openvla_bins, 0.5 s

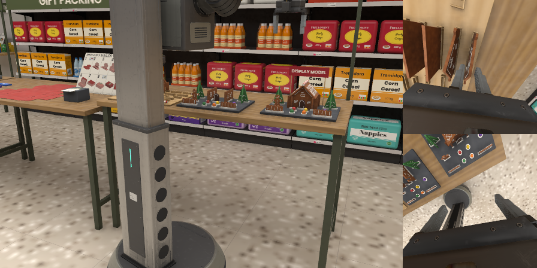R 366 -433 1476, 0 95 31, 76 20 -62, 110. L -271 -372 2219, 1 95 31, 43 -28 86, 24. Base. Camera 1285, 0 -95 -31

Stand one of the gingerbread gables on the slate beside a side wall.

128 128 128 128 128 128 255 128 125 127 128 128 128 0 128 128 128
